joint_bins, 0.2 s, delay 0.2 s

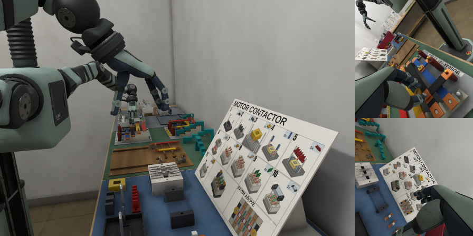R joints 170 74 59 130 84 -23 -49, 369 -293 304, -1 0 -100, 95 30 -1, 81, tips 13 -10 103, 18 89 104, 3 90 105, -11 90 102. L joints 131 67 -24 53 -45 -86 -108, 323 572 66, 0 -4 -100, -4 100 -4, 11, tips 12 -28 104, 20 -51 105, 5 -53 105, -9 -36 47. Torso joints 743. Base. Camera 367 -780 394, 16 96 -23, 98 -17 -4

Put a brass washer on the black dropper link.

128 128 128 128 128 128 128 255 128 128 128 128 128 128 128 128 128 128 128 128 130 130 124 130 123 134 127 0 128 128 128 128 128 128 128 128 128 128 128 128 128 128 128 128
